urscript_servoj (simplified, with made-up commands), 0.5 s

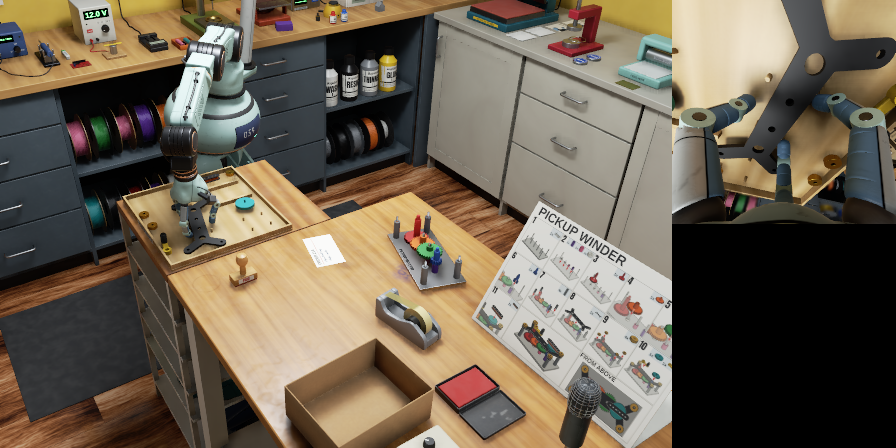R joints 63 69 36 10 76 66, 286 -611 824, -1 7 -100, -67 -74 -5, 72, tips 0 -44 147, 38 22 146, -38 22 147. Torso joints 233. Base. Camera 1304 -1743 1824, -38 73 -56, 88 47 1
servoj([1.1002, 1.1956, 0.6276, 0.1761, 1.3195, 1.1589])
rq_move(125)
set_thumb([0.000, -0.044, 0.147])
set_index([0.038, 0.022, 0.146])
set_middle([-0.038, 0.022, 0.147])
set_torso([0.233])
set_base([0.000, 0.000, 0.0000])

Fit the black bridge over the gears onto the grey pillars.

servoj([1.0931, 1.1694, 0.6834, 0.1607, 1.2706, 1.1662])
rq_move(137)
set_thumb([0.000, -0.041, 0.147])
set_index([0.036, 0.021, 0.147])
set_middle([-0.035, 0.021, 0.146])
